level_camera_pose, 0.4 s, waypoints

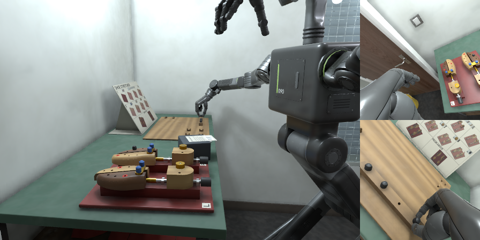R 148 322 1600, 1 100 0, -99 1 -16, 3, tips 15 34 125, 16 60 125, 7 44 72, -10 40 64, -21 39 58. L 144 -85 576, 0 100 0, 97 0 26, 96, tips 15 12 123, 21 -106 124, 4 -106 125, -13 -107 122, -28 -104 102. Base. Camera 361, 0 22 98, 100 0 0
R537581650501600500401501484003t500500500i500500500m500500500r500500500l500500500 L536479394500600500597500526096t500500500i500500500m500500500r500500500l500500500 B500500500

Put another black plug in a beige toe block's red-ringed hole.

R537575650501600500401501484000t501509498i501492498m500500497r500500496l501501497
